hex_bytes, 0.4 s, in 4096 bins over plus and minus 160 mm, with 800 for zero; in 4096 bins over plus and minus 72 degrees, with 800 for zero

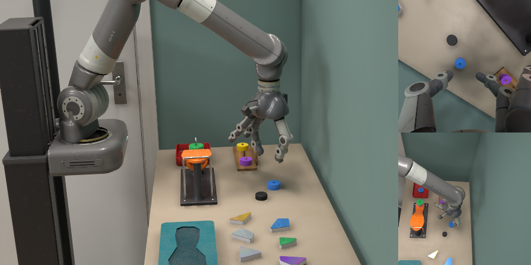R 168 647 1735, -1 100 0, -63 -1 78, 51, tips 0 -38 176, 30 124 157, 0 36 178, -30 124 157. Camera 755, -1 32 95, 100 4 0

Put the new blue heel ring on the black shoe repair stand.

805777A0A800800800A9D800800800800800800800800800800800800
